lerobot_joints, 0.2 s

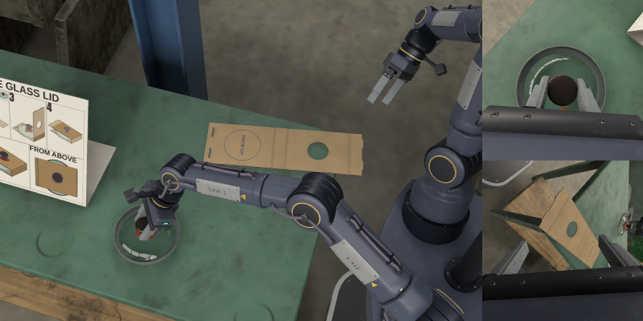R joints 29 0 -35 116 27 77 -49, 261 -370 128, 33 63 -71, 33 62 71, 110. L joints -30 71 -43 46 -3 54 51, 731 130 64, 41 30 -86, 58 -81 -1, 41. Torso joints 480. Camera 290 665 1394, 17 -50 -85, -95 -30 -1
{"right_j1.pos": 28.9, "right_j2.pos": -0.3, "right_j3.pos": -34.7, "right_j4.pos": 115.5, "right_j5.pos": 27.5, "right_j6.pos": 76.7, "right_j7.pos": -48.7, "right_grip.pos": 100, "left_j1.pos": -29.8, "left_j2.pos": 71.0, "left_j3.pos": -42.8, "left_j4.pos": 45.9, "left_j5.pos": -3.2, "left_j6.pos": 53.7, "left_j7.pos": 51.0, "left_grip.pos": 37, "t1.pos": 479.9}

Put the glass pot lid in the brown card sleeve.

{"right_j1.pos": 28.9, "right_j2.pos": -0.3, "right_j3.pos": -34.7, "right_j4.pos": 115.5, "right_j5.pos": 27.5, "right_j6.pos": 76.7, "right_j7.pos": -48.7, "right_grip.pos": 100, "left_j1.pos": -31.1, "left_j2.pos": 67.7, "left_j3.pos": -40.6, "left_j4.pos": 49.9, "left_j5.pos": -3.7, "left_j6.pos": 50.7, "left_j7.pos": 45.3, "left_grip.pos": 30, "t1.pos": 480.1}
